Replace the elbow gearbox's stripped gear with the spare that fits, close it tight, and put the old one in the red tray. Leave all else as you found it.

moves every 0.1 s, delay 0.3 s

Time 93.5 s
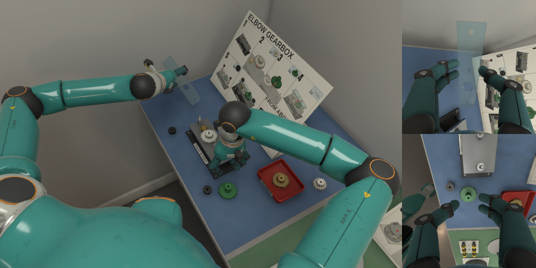C554 R520700359500600501588499548035t500474645i512525646m488525646e583638319 L480687446535557574574434516034t500526645i512475646m488475646e389647381

hold
R500500500
hold
R500501500
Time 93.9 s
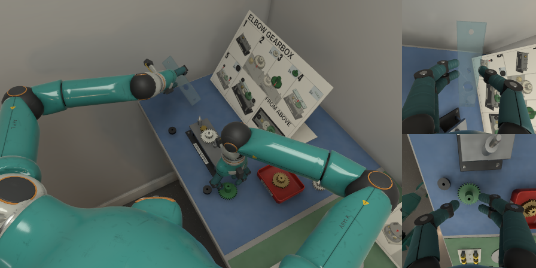C554 R521709357500600500588499548035t500474645i512525646m488525646e584643318 L480687446535557574574434516034t500526645i512475646m488475646e389647381

R499508500499501501500
R499516499
R499517499
R500513500
R500507500
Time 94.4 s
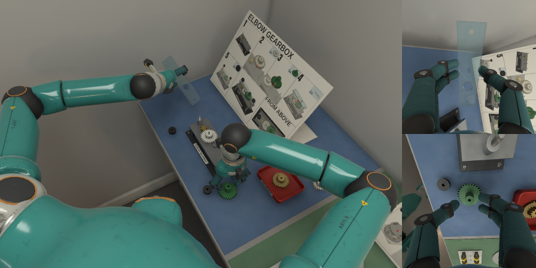C554 R520712357500600499588501547035t500474645i512525646m488525646e584645317 L480687446535557574574434516034t500526645i512475646m488475646e389647381

Lt500479492m500517495
hold
hold
R499500500t500504500i500496500m500496500
